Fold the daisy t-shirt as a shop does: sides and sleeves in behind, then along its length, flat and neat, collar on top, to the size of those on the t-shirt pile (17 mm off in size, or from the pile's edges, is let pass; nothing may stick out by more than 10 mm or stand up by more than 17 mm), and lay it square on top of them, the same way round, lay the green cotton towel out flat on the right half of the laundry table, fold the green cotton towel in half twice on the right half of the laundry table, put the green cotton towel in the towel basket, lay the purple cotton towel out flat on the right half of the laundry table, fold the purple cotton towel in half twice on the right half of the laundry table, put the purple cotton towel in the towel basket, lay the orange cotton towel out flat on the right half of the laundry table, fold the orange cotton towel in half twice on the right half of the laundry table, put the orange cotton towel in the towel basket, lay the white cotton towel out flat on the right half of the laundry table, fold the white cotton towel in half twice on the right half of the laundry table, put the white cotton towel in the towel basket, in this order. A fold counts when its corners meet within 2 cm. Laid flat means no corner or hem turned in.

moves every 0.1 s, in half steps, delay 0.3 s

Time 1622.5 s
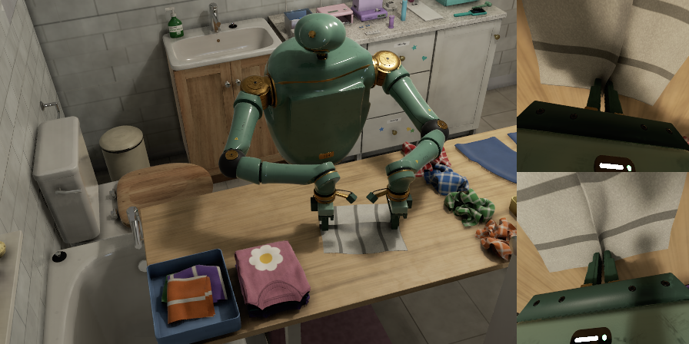C537 R531807569500600500496500400002e461748586 L587807566500600500503500600003e629758625

L501504502502500499497
hold
hold
L501504502500500500507
hold
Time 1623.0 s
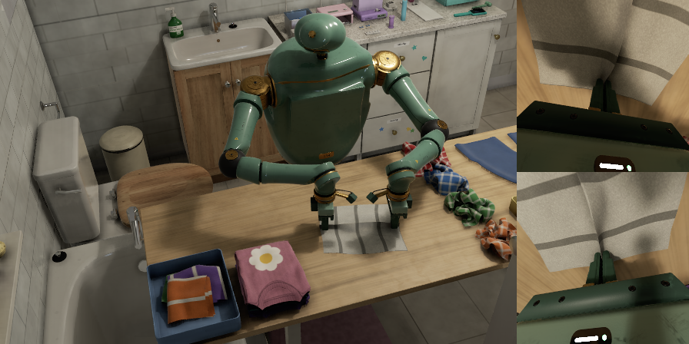C537 R531807569500600500496500400002e461748586 L587807566500600500503500600002e629758625

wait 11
R500494500 L501496502
R501486502 L501488502
R498476501 L502478501
R496468499 L502470501
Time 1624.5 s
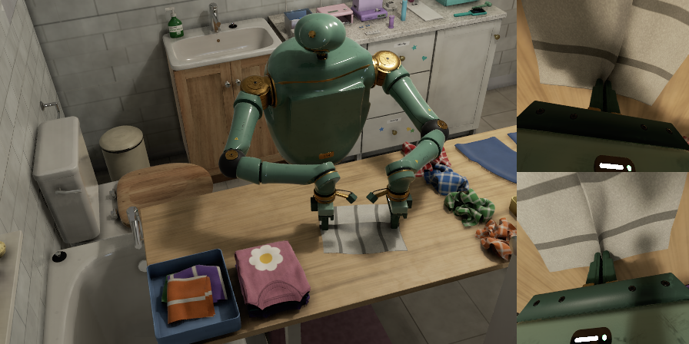C537 R531807569500600500496500400002e461748586 L587807566500600500503500600003e629758625

R496462499e498484499 L501464502500502500500
R498458499 L498460501
R497452497500502500500 L495454495498502501500
R496448495498502501500 L491450490
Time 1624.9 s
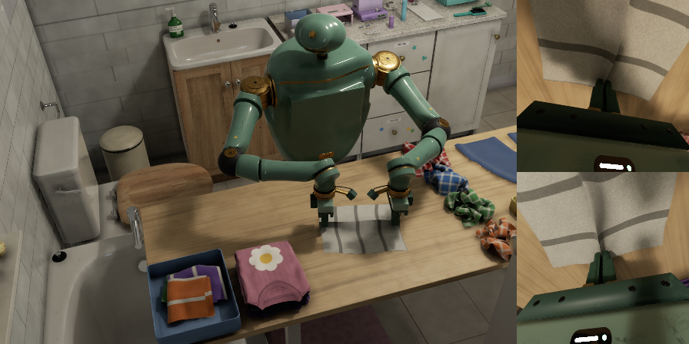C537 R531802569500600500496500400002e460745586 L587803567500600500503500600003e630756625

R495446495498502501500 L489446489498502499500
R492446492498504501500 L489446489498502499500
R488448487496504501500 L489446484496504501500
R487450483496504501500 L490446478496504501500
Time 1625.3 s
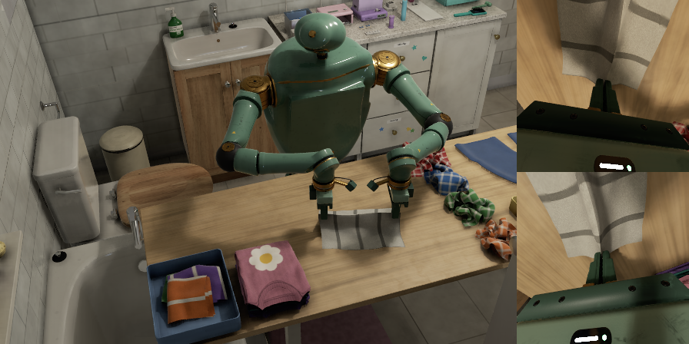C537 R530793568500600499495499400002e459740585 L586794565500600499505501600003e630750623

R486450481496504501500 L486448473496504501500
R484452480496506501500 L483452467494504500500
R479460477494506502500 L480458464494506500500e462482482
R478472475494506502500 L477468463494506500500
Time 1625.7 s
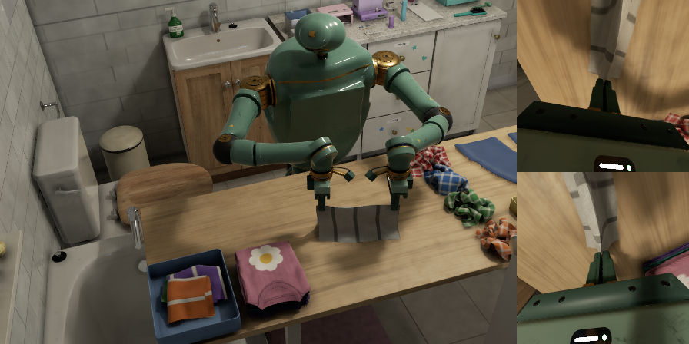C537 R528781565500600497493497400002e458732585 L584782562500600497507503600003e628742619

R476482473494506500500 L477480461494506500500
R476490473494506500500 L477488461492506500500
R478492475494506502500 L477492463492506500500
R480494474494506502500 L477494463494506500500
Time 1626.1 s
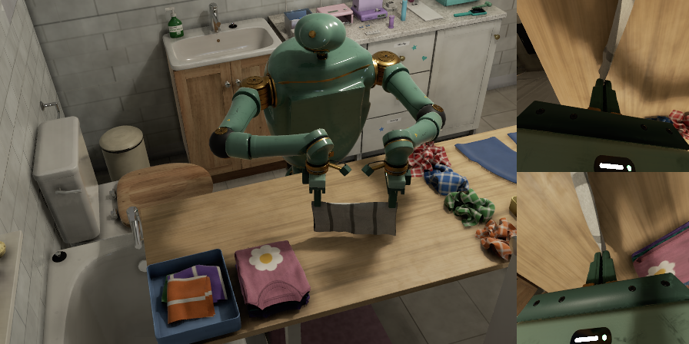C537 R523773559499600493488493401002e455726586 L579773553499600493511507599003e617736615

R480496474494504502500 L478494465494504502500
R479498477496504501500 L476496467494504502500
R483498482496504501500 L482498474494504500500
R488496487 L489498482
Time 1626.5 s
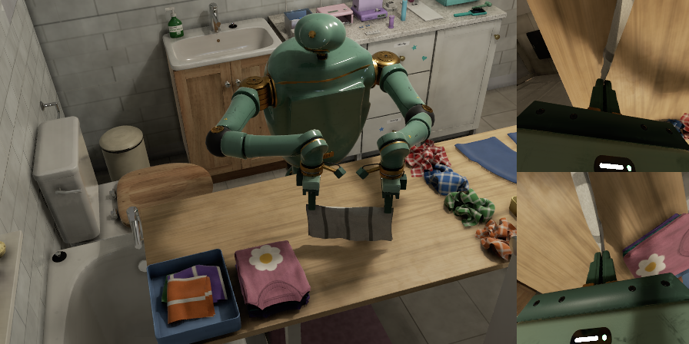C537 R519771554498599489484489402002e453726586 L575772546499599490515510598003e610735613

R494496493 L495498491
R498498499 L499498496498500501500
hold
hold
